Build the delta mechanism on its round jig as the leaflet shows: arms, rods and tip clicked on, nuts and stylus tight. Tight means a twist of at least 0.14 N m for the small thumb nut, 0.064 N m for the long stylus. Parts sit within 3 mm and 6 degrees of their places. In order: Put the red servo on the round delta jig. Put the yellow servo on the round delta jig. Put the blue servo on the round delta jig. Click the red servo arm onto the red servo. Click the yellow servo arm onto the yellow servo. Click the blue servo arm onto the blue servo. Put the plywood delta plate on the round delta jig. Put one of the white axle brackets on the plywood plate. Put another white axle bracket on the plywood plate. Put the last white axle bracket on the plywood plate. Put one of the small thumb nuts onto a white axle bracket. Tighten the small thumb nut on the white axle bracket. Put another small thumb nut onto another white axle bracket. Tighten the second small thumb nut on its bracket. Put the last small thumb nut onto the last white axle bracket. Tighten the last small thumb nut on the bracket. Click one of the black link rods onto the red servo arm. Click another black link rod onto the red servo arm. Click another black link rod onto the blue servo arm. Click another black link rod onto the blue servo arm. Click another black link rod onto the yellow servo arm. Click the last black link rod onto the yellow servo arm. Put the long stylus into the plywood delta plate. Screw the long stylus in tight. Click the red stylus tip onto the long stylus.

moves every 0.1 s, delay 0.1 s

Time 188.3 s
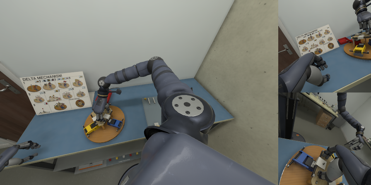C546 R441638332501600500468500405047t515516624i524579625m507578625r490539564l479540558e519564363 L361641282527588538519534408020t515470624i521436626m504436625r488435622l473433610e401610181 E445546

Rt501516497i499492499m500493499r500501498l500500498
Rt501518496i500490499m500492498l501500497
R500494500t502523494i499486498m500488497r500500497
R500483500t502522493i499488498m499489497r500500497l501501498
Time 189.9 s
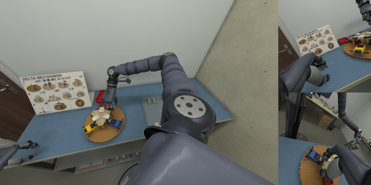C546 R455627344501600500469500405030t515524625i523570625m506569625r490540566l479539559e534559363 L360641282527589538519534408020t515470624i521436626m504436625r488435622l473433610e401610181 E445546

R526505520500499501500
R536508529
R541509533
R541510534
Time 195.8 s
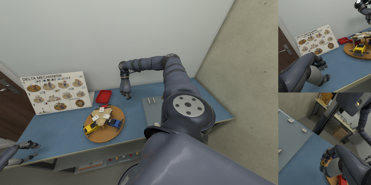C546 R475632368500600500513500401012t515534624i524561626m507561625r490543556l478542551e535560363 L361641282527588538519534408020t515470624i521436626m504436625r488435622l473433610e401610181 E445546

R453492473500488500500e457500500
R454492473500489501500e455500498
R454492472500489501500
R454494472500489500500
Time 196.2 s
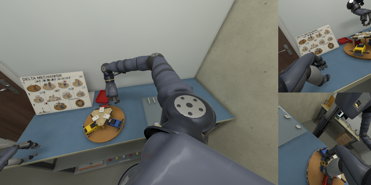C546 R454628357500600500530500405012t515534624i524561626m507561625r490543556l478542551e516560363 L361641282527589538519534408020t515470624i521436626m504436625r488435622l473433610e401610181 E445546

R454498473500489500500
R462504477500490500500
R472508483500493501500e467503488
R485510491500496501500
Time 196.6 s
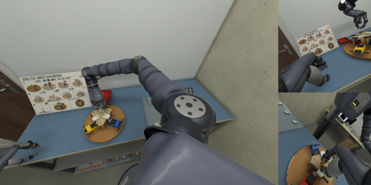C546 R435628345500600500545500411012t515534624i524561626m507561625r490543556l478542551e496562358 L361641282527588538519534408020t515470624i521436626m504436625r488435622l473433610e401610181 E445546

R495509497
R500506500500499500500
hold
hold
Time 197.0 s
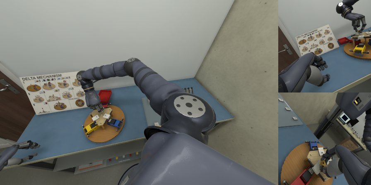C546 R431631343500600500549500413012t515534624i524561626m507561625r490543556l478542551e490563356 L360641282527589538519534408020t515470624i521436626m504436625r488435622l473433610e401610181 E445546

hold
R500501500
R499502501501500500500
R499505501
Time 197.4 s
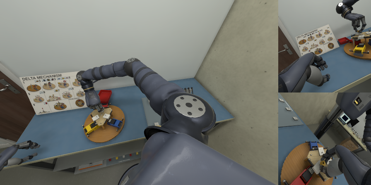C546 R431631343500600500549500413012t515534624i524561626m507561625r490543556l478542551e490563356 L361641282527588538519534408020t515470624i521436626m504436625r488435622l473433610e401610181 E445546

R500508500
R500507499
R500504500
hold
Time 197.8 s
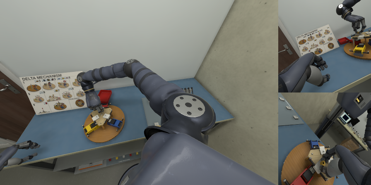C546 R431634343500600500549500413012t515534624i524561626m507561625r490543556l478542551e489564355 L361641282527588538519534408020t515470624i521436626m504436625r488435622l473433610e401610181 E445546

hold
hold
R500501500500522501500
R500501500500544501500e536500515
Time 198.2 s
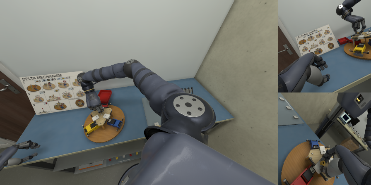C546 R431634343500600501546501411012t516534624i524561626m507560625r490543556l478542551e489564355 L361641282527588538519534408020t515470624i521436626m504436625r488435622l473433610e401610181 E445546

R501500500500552501500
R500501500500553500500
R500501500499553501500e547494511
R500500500500552501500
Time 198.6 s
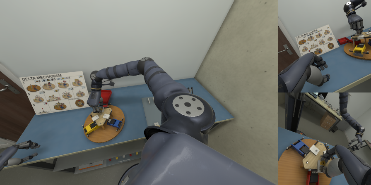C546 R431634343501600501471501404012t516533624i524561626m507560625r490543556l478542551e506564361 L360641282527588538519534408020t515470624i521436626m504436625r488435622l473433610e401610181 E445546

R500500500500547501500
R499501500500542501500e527484503
R499501500500538501500
R499501500500532501500
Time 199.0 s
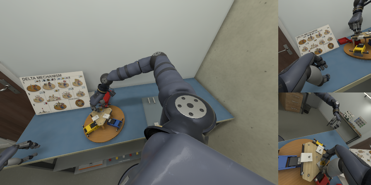C546 R431634343500600501417501444012t516533625i524560626m507560625r490543556l478542551e521558364 L360640282527588538519534408020t515470624i521436626m504436625r488435622l473433610e400610181 E445546

R499501500499528500500
R499501500499527500500e505497500 Le500499500
R499501500500528500500
R499501500500529500500
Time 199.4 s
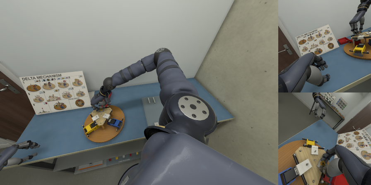C546 R431634343500600500401500483012t515533625i524560625m507560625r490543556l478542551e526554364 L360640282527588538519534408020t515470624i521436626m504436625r488435622l473433610e401610181 E445546

R499501500500530500500
R499501501500532500500
R499501501501538500500
R498501501501546500500
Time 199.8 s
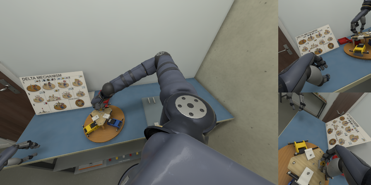C546 R431634343500600500404500529012t515533625i524560625m507560625r490543556l478542551e526558364 L360640282527588538519534408020t515470624i521436626m504436625r488435622l473433610e401610181 E445546

R498501501500551500500e464513497
R498501501500553500500
R498501501501554499500
R499501501501554499500t504516495i499494498m499496498e451515487
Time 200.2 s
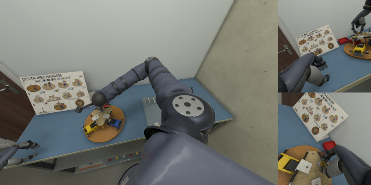C546 R431634343499600500450500586012t514532625i523559625m507560625r490543556l478542551e513564363 L360640282527589538519534408020t515470624i521436626m504436625r488435622l473433610e400610181 E445546

R499501501500553499500
R499501501500553499500e459512484
R500501501500554498500e458497484
R500501501500552498500e462483486
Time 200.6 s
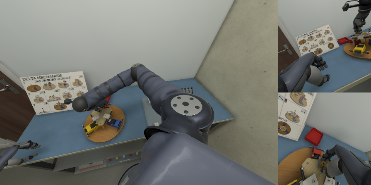C546 R431634343498600500526500597012t514533624i523559625m506560625r490543556l478542551e495570357 L360641282527588538519534408020t515470624i521436626m504436625r488435622l473433610e401610181 E445546

R500500501500536499500e474484490
R500500501500515499500
hold
Rt506515496m500494498
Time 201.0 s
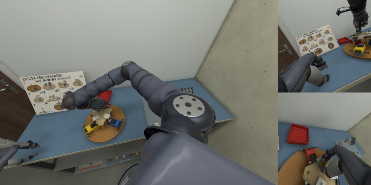C545 R431634343499600501563500578012t514533624i523559625m506561625r490543556l478542551e485565353 L361641282527588538519534408020t515470624i521436626m504436625r488435622l473433610e401610181 E445546

Rt505513496i499495498m500495498
R501499500t502505499i500498499m500498499
R501497500499499499500t499500500i500501500m500501500e498493500
R501497500499483499500t499498500i500502500m500502500e503482504
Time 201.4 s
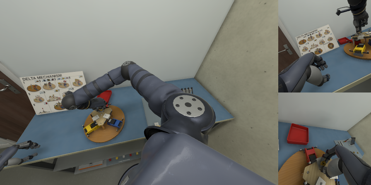C546 R431634343499600501563500578013t515533625i524560625m506561625r490543556l478542551e485565353 L361641282527588538519534408020t515470624i521436626m504436625r488435622l473433610e401610181 E445546

R501498500500462499500t500497500i500503500m500503500
R501498500500451499500i500503500m500503500
R501499500500448499500m500502500
R501500500500448500500t500499500i500502500m500499500r500500501l500500501
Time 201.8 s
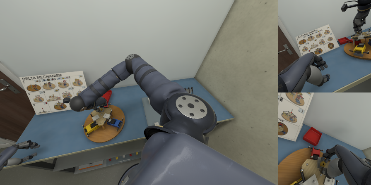C546 R431633343500600500511500599020t514529625i524563625m506565625r490543556l478542551e490558357 L361640282527588538519534408020t515470624i521436626m504436625r488435622l473433610e401610181 E445546

R501500500500448500500m500499500r500499502l501499502
R501500500500448500500e546488512
R501500499500448500500r500499502l501499502
R500500499499448500500r500500502e543490506
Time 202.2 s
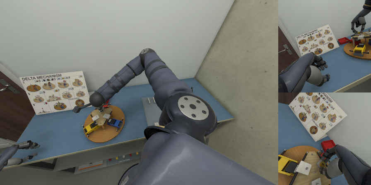C546 R431633343500600501438500578021t514529625i524565625m506564625r490542558l479541553e507554362 L361641282527588538519534408020t515470624i521436626m504436625r488435622l473433610e401610181 E445546

R500500500499449500500m500501500r500500502l500500503
R500500501499455500500r500500502l500500503e522484501
R500500501499464501500t501500499r500500502l500500503
R499500501499469501500m501500500r500500502
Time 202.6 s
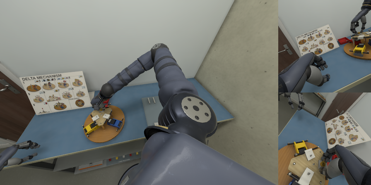C546 R431634342501600501402501518021t514529625i524565625m506565625r490541560l478540556e521549364 L360641282527589538519534408020t515470624i521436626m504436625r488435622l473433610e401610181 E445546

R500500501500472500500t501500500l500500502
R499498502500477500500r500500502e487479496
R499499502500481500500e496496499
R499500501500483500500r499500502l500499501
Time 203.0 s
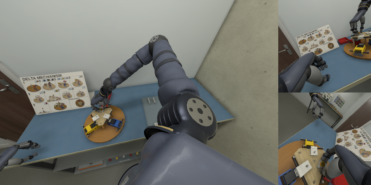C546 R431634343500600501402501480021t515529624i524565625m507565625r490541563l478540558e518540363 L361641282527588538519534408020t515470624i521436626m504436625r488435622l473433610e401610181 E445546

R500500500500482500500r499500502e511524504
R501500500500482500500
R501500500500477500500r500499501l501500501e507532503
R500500499500467500500r500499501l501500501e499539500
